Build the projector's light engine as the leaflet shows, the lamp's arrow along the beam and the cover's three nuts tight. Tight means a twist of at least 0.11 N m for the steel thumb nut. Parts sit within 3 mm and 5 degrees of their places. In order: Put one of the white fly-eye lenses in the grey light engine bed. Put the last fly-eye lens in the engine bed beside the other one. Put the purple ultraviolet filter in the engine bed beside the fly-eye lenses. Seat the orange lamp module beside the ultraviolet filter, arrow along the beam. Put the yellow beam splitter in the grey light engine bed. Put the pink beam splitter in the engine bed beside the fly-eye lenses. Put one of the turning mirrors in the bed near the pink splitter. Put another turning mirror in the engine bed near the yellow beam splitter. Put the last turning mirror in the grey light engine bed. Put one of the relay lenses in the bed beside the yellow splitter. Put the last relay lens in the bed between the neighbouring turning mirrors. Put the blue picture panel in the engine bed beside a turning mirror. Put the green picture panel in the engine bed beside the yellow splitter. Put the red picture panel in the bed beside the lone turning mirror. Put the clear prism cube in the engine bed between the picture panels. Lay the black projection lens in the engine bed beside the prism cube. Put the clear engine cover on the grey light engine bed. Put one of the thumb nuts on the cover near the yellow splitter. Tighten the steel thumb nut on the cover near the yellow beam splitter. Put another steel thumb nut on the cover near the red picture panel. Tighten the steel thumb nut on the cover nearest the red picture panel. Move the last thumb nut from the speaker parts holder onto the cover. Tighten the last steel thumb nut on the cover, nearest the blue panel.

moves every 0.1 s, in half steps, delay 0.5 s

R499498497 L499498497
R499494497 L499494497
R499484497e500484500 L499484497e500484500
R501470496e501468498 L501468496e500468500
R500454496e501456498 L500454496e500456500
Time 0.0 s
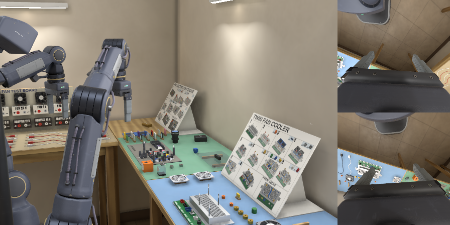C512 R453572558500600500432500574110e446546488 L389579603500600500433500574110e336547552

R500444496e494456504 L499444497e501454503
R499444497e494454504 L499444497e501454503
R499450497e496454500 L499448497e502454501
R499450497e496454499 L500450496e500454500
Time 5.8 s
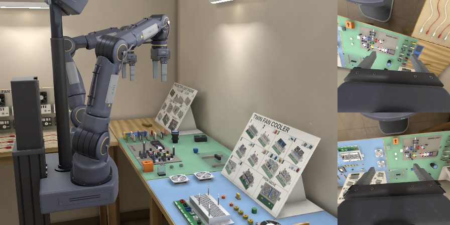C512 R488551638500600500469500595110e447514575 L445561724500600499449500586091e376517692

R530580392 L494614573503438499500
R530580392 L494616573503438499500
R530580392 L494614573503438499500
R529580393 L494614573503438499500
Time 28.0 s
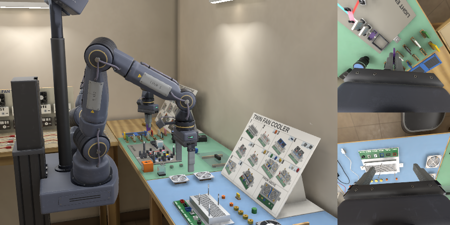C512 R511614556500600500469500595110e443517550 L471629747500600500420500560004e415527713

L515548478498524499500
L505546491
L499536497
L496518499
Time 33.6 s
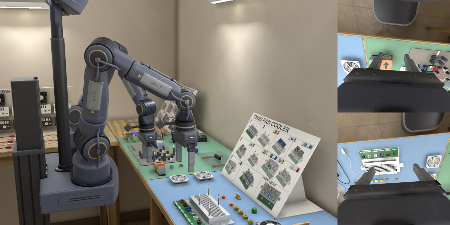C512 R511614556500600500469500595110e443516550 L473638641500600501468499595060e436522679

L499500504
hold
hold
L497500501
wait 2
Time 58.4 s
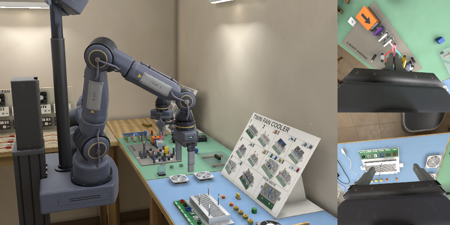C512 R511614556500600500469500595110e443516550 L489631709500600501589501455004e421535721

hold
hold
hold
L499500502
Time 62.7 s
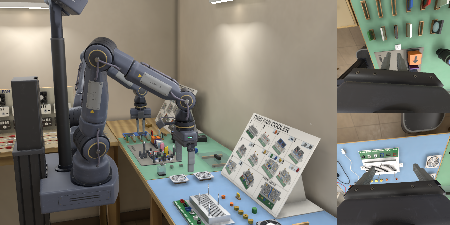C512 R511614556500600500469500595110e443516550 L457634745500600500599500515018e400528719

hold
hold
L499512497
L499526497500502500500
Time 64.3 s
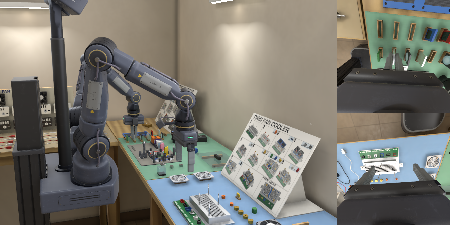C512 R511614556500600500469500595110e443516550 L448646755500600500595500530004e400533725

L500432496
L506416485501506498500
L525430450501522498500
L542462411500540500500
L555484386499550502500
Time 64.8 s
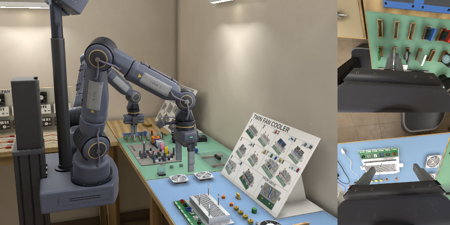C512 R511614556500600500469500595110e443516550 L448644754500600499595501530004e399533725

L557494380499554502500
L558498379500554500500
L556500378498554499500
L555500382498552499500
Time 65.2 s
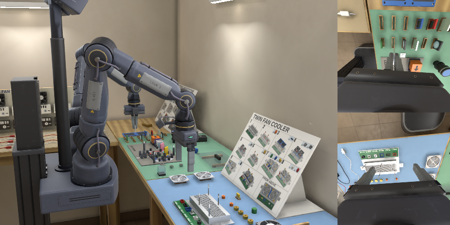C512 R511614556500600500469500595110e443516550 L451630748501600500598499521004e396526717

L550506395498548499500
L534526425499534497500e547524524
L520546456499520497500
L506550483
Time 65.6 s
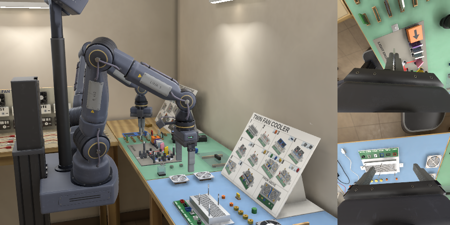C512 R511614556500600500469500595110e443516550 L463629724500600501599500483004e399525714

L500542496500502500500
L498524499
L498508499
hold
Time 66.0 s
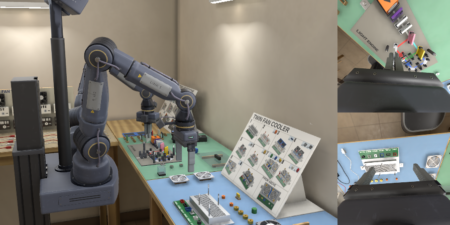C512 R511614556500600500469500595110e443516550 L472634704500600500589500454004e410529718

hold
hold
L499500502500498500500
L499504504
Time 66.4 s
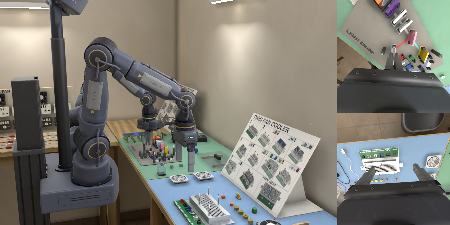C512 R511614556500600500469500595110e443516550 L472640703500600500588500453004e414531720

L499508504500498500500
L499510502
L500510500
L498510499
L498510499
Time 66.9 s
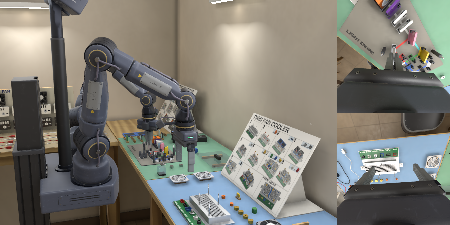C512 R511614556500600500469500595110e443516550 L472640704500600500589500454004e414531720

L498510499
L498510499
L498510499
L498506499
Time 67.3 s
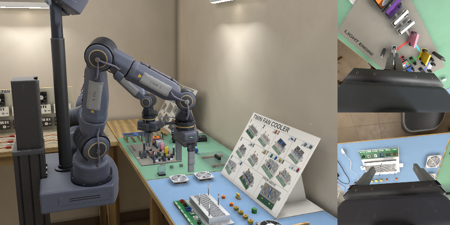C512 R511614556500600500469500595110e443516550 L472642704500600500589500455004e415532721

L498498499
hold
hold
hold
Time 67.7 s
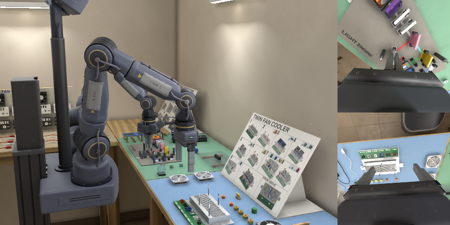C512 R511614556500600500469500595110e443516550 L472645704500600500589500454004e417534722

hold
hold
L498500499500500500515
L498500499500500500508
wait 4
L500498500
L500484500
L499468502
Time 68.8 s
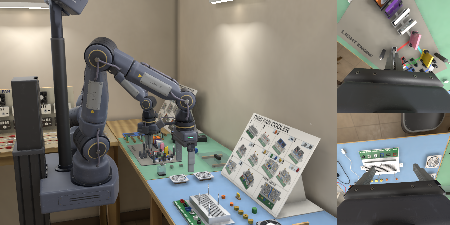C512 R511614556500600500469500595110e443516550 L472645704500600500589500454004e417534722

L500452523500494500500
L504444553500484500506
L509458591500474500500
L513480620500466500500
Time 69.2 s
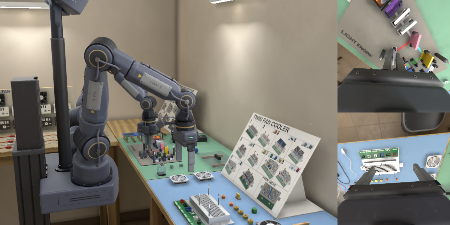C512 R511614556500600500469500595110e443516550 L472644704500600500589500454012e416533722

L514498635500462500500
L514500640502460501500
L513500637502460501500
L514498640503460499500
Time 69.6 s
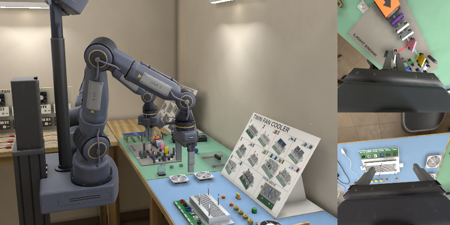C512 R511614556500600500469500595110e443516550 L473635711500600500592500461012e411530720

L515498638501460498500
L513498637501460498500
L513502633502462501500
L514504623502466501500
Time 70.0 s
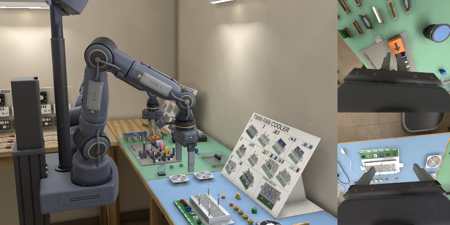C512 R511614556500600500469500595110e443516550 L477634739499600500599500487018e411534725

L510512589502474501500
L506524547503486499500
L501522513
hold
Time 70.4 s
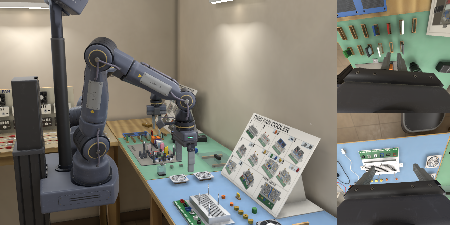C512 R511614556500600500469500595110e443516550 L480634767500600499599500516018e416544732

hold
L500498500
hold
hold
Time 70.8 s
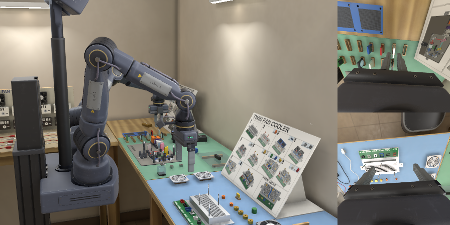C512 R511614556500600500469500595110e443516550 L482638783500600500595500531018e423556738

hold
L499498497500498500500
L497502497
L498514495500500500500
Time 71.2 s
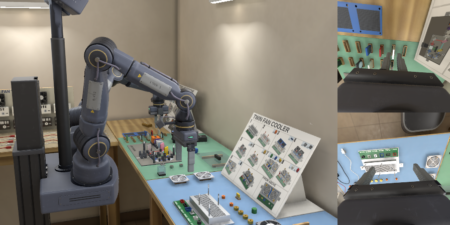C512 R511614556500600500469500595110e443516550 L483638783500600500595500531018e423556738

L496524494
L498532495
L497530497e498518510
L498518499
L498504499498500499482
hold
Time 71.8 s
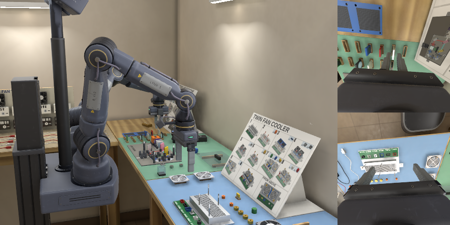C512 R511614556500600500469500595110e443516550 L483640783500600500595500531018e423556738

hold
hold
hold
hold
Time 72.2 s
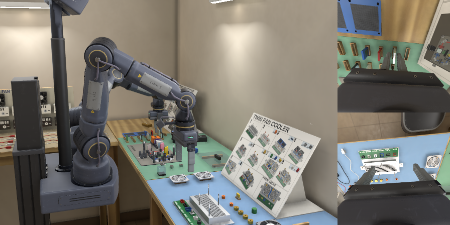C512 R511614556500600500469500595110e443517550 L482646782500600500595500531018e423559740

L498494499
L498478499
L499454497
L500424496
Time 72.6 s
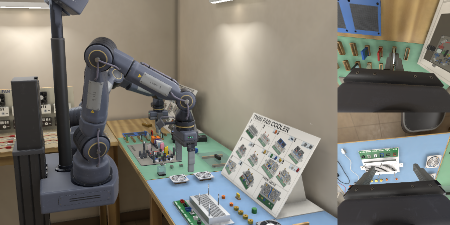C512 R511614556500600500469500595110e443517550 L482646782500600499595500531004e423559740

L503412482500504500500
L509428441500512500500
L517456402500520500500
L521478374500526500500
L521492367500528500500
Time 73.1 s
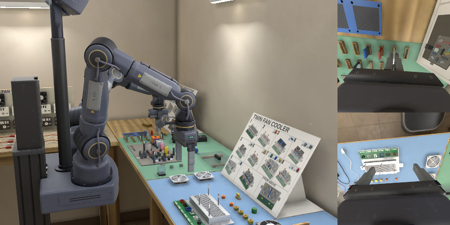C512 R511614556500600500469500595110e443517550 L482640783500600499595500531004e422555738

L522498365500528500500
L524498366500528500500
L523498363498530499500
L522498365498530499500
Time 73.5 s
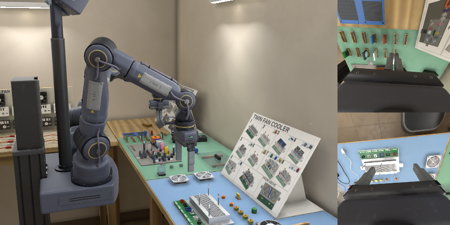C512 R511614556500600500469500595110e443517550 L484628772500600500597500524004e419547734

L523498363498528499500e520488482
L522498365500528500500e528494483
L522500365500528500500
L521500367500528500500
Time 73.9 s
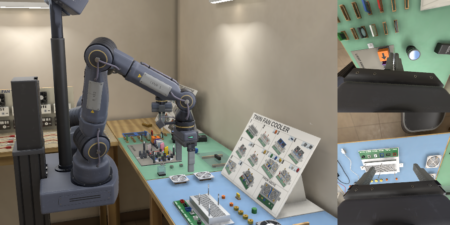C512 R511614556500600500469500595110e443517550 L489627741500600501600500501004e419537725

L523498368498528499500
L523500370498528499500
L519504379500526500500
L514516399500522500500
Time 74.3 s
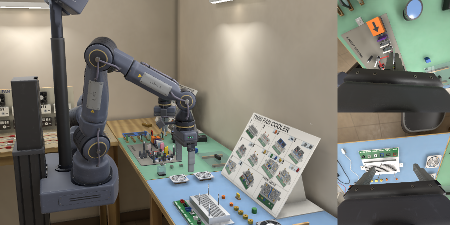C512 R511614556500600500469500595110e443516550 L494627713500600500598500481004e424535720

L508538439
L503554474498506499500
L501556492
L500542500
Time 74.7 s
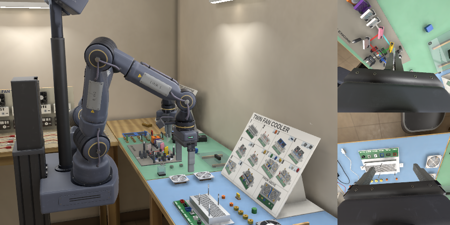C512 R511614556500600500469500595110e443516550 L498627686500600500592500462004e434535714

L497520501
L497506501
hold
hold
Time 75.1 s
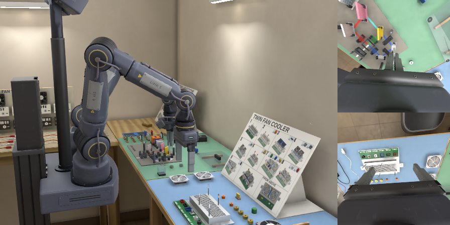C512 R511614556500600500469500595110e443516550 L500636675500600500589500454004e442540712

hold
L495502502
L494506504502498501500
L495508502
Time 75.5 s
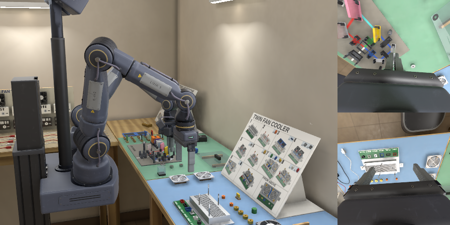C512 R511614556500600500469500595110e443516550 L500640675500600500589500454004e443541712

L498510499
L498510499
L498512499
L498510499
L497510501
L497510501
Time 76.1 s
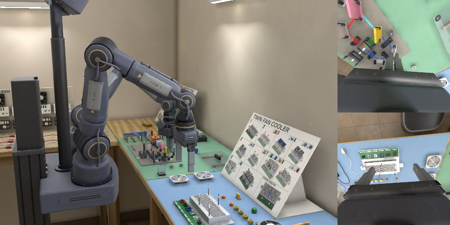C512 R511614556500600500469500595110e443516550 L499641676500600500589501455004e444541712

L498510499
L498506499
hold
L498498499
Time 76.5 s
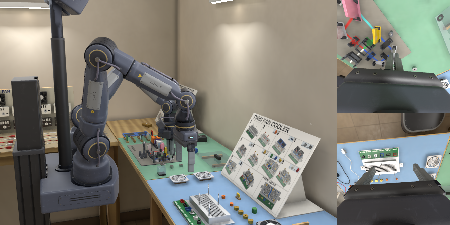C512 R511614556500600500469500595110e443516550 L499643676500600501589501455004e445542712

hold
hold
hold
hold
hold
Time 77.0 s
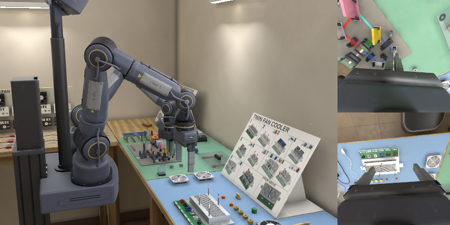C512 R511614556500600500469500595110e443516550 L499645676500600500589501455004e445542712

L498500499500500500514
L498500499500500500508
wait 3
L497498501
L497488501
L497472501
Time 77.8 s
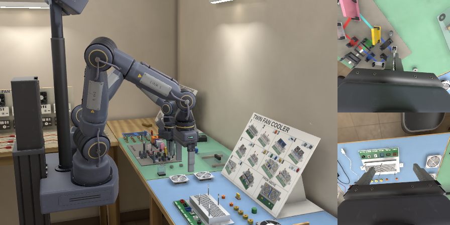C512 R511614556500600500469500595110e443516550 L499645676500600501589501455004e445542712

L492456516500496500500
L481448544500488500500
L469456578498480499506
L457476606500472500500
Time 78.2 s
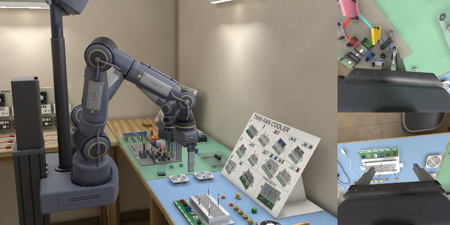C512 R511614556500600500469500595110e443516550 L499645675500600501589501455012e445542712

L450494624500468500500
L449498626500466500500
L448498630500466500500
L450498624500468500500
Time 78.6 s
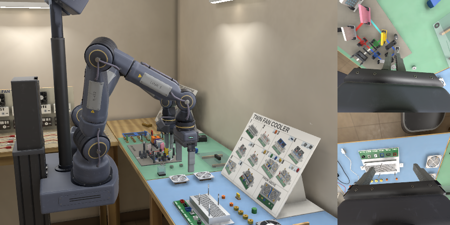C512 R511614556500600500469500595110e443516550 L497636681500600501591500459012e439538713

L450500624500466500500
L450500624502466501500
L451500627502466501500
L450498629500466500500
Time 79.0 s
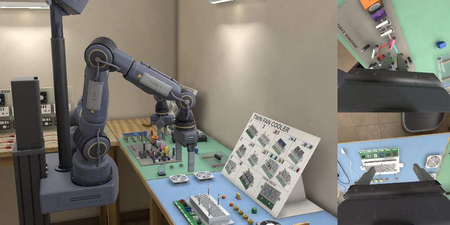C512 R511614556500600500469500595110e443516550 L487634710500600500599500484018e421533720

L450500624500468500500
L454502613502470501500e480520527
L464510587502476501500
L480522548
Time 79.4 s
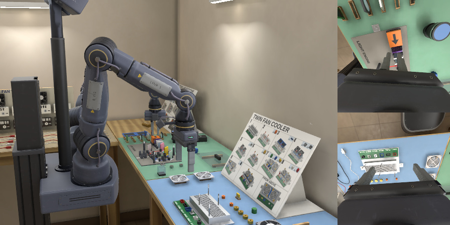C512 R511614556500600500469500595110e443516550 L478634732500600500600500505018e414533722

L491524518501494498500
hold
hold
hold
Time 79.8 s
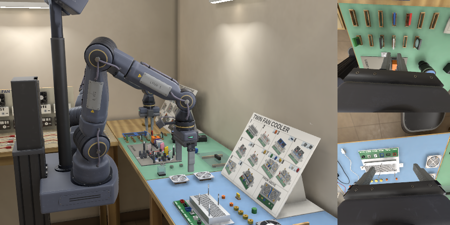C512 R511614556500600500469500595110e443516550 L469635759500600500596500529018e408537728

hold
hold
L499512497499502502500
L499526497
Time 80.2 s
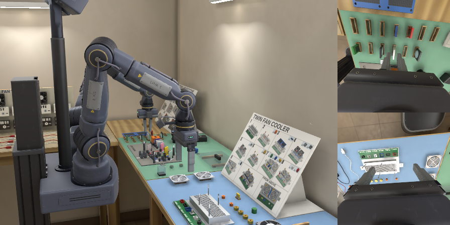C512 R511614556500600500469500595110e443516550 L468638761500600500595500531018e409538729

L501534498
L499532497
L498520499
L498508499502500501482
L498500499
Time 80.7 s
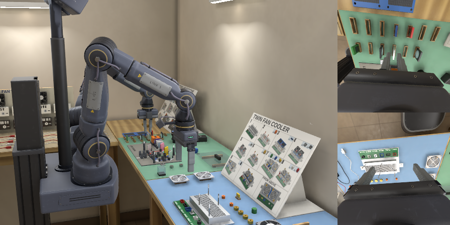C512 R511614556500600500469500595110e443516550 L468641761500600500595501530018e410540730

hold
hold
hold
hold
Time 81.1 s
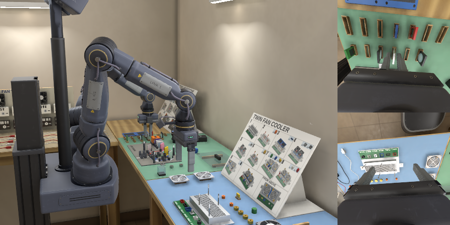C512 R511614556500600500469500595110e443516550 L468646761499600500595501530018e411542732

L501496498
L499482497
L499464497
L499436497
L500418487500498500500
L508432450498488499500
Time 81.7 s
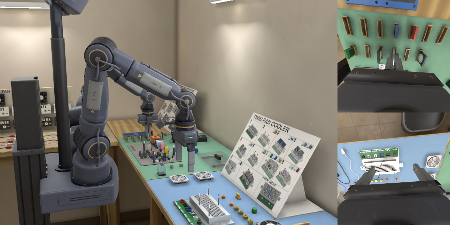C512 R511614556500600500469500595110e443516550 L468646761499600500595501530004e411541732

L516458410498478499500
L520482384500472500500
L521492374500470500500
L521498374500468500500
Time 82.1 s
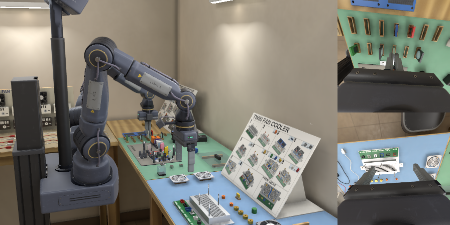C512 R511614556500600500469500595110e443516550 L468637761499600501595500531004e408536727

L522500372500468500500
L521500374500468500500
L522500372498468499500
L522498372498468499500
